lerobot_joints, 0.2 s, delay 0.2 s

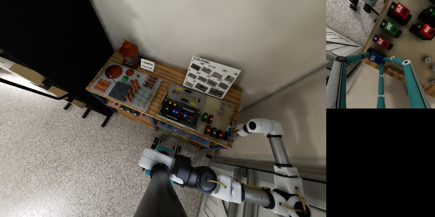R joints 87 89 -81 109 -90 92 -158, 406 -438 96, 1 0 -100, 100 -3 1, 30, tips 0 -42 200, 9 8 200, -8 8 201. Torso joints 310. Base. Camera 86 9 990, 35 14 -93, 36 -93 -1
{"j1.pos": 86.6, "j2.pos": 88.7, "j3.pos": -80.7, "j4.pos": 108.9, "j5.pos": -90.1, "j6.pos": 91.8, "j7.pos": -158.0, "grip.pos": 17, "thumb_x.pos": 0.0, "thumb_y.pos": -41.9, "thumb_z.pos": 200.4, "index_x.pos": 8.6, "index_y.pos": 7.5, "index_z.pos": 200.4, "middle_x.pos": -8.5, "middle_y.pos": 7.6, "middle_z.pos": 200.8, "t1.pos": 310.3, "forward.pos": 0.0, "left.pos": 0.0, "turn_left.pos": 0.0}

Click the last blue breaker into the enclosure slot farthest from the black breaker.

{"j1.pos": 91.4, "j2.pos": 82.4, "j3.pos": -74.1, "j4.pos": 110.3, "j5.pos": -86.1, "j6.pos": 102.7, "j7.pos": -149.9, "grip.pos": 9, "thumb_x.pos": 0.0, "thumb_y.pos": -20.3, "thumb_z.pos": 195.2, "index_x.pos": 3.1, "index_y.pos": -8.3, "index_z.pos": 195.3, "middle_x.pos": -3.2, "middle_y.pos": -8.3, "middle_z.pos": 194.3, "t1.pos": 310.3, "forward.pos": 0.0, "left.pos": 0.1, "turn_left.pos": 0.0}
